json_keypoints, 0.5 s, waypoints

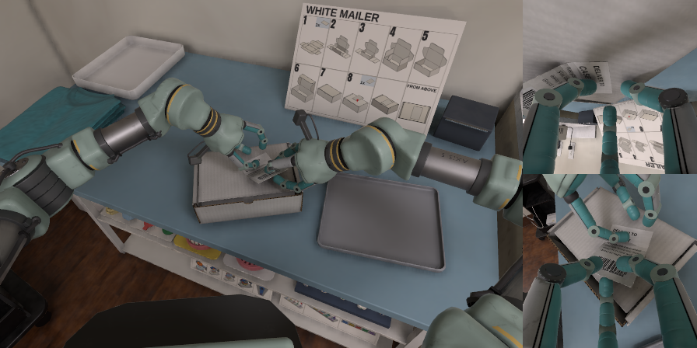R 504 -154 987, 40 68 -61, 37 -73 -58, 20, tips 0 -18 146, 15 9 147, -18 5 146. L 589 -107 960, 22 -53 -82, 65 70 -29, 32, tips 0 23 146, 22 -14 147, -20 -12 146. Base. Camera 41 -126 1511, 65 1 -76, -5 -100 -6
{"right": {"points": [456.2, -236.4, 1060.1, 496.7, -139.6, 998.6, 511.7, -169.1, 975.3], "thumb": [0.0, -18.2, 146.4], "index": [15.4, 8.6, 146.7], "middle": [-18.2, 4.9, 146.1]}, "left": {"points": [562.5, -42.6, 1058.2, 605.7, -88.3, 952.7, 571.6, -125.2, 967.8], "thumb": [0.0, 23.0, 146.4], "index": [22.0, -13.7, 147.4], "middle": [-20.4, -11.9, 146.4]}, "base": [0.0, 0.0, 0.000]}

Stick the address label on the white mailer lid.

{"right": {"points": [494.0, -245.5, 1048.1, 524.8, -160.3, 967.0, 542.6, -191.3, 950.7], "thumb": [0.0, -17.5, 146.4], "index": [15.8, 8.0, 147.2], "middle": [-14.9, 7.9, 146.5]}, "left": {"points": [564.0, -41.6, 1051.2, 608.9, -84.4, 944.4, 570.9, -125.9, 961.2], "thumb": [0.0, 30.5, 148.7], "index": [24.7, -8.8, 148.0], "middle": [-20.7, -12.4, 146.5]}, "base": [0.1, 0.0, 0.000]}
